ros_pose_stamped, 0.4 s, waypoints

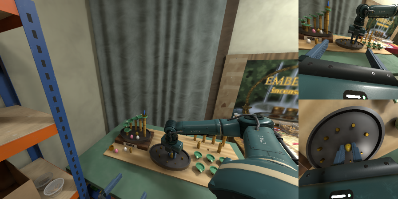R 381 -443 41, 4 -19 -98, -98 -21 0, 21. L 344 -157 111, 33 -94 7, -94 -34 0, 110. Base. Head -38 18. Camera 103 -57 531, 75 -58 -31, -61 -79 0
right_pose: {position: {x: 0.3806, y: -0.4431, z: 0.0414}, orientation: {x: 0.775, y: -0.625, z: 0.073, w: 0.060}}
right_gripper: {position: 0.0209}
left_pose: {position: {x: 0.3440, y: -0.1565, z: 0.1112}, orientation: {x: 0.558, y: -0.392, z: 0.597, w: 0.423}}
left_gripper: {position: 0.1100}
base: {forward: 0.0000, left: 0.0000, turn_left: 0.000}
head: {pan: -0.662, tilt: 0.313}

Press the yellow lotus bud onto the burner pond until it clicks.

right_pose: {position: {x: 0.3807, y: -0.4433, z: 0.0356}, orientation: {x: 0.774, y: -0.626, z: 0.073, w: 0.060}}
right_gripper: {position: 0.0113}
